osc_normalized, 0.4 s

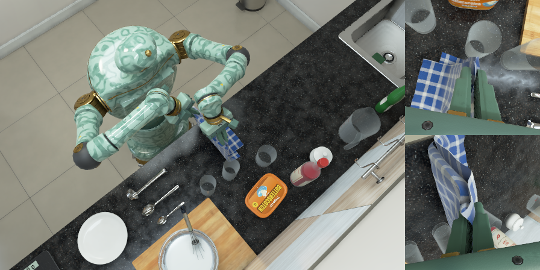R 435 58 225, 26 54 -80, -8 84 54, 4. L 591 65 243, 47 -2 -88, -1 -100 1, 6. Camera 807 -209 1280, -26 21 -94, 64 77 -1

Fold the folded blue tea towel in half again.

[-0.001, 0.359, 0.385, 0.031, 0.037, 0.017, 1.00, 0.005, 0.377, 0.381, 0.003, -0.002, -0.003, 0.87]
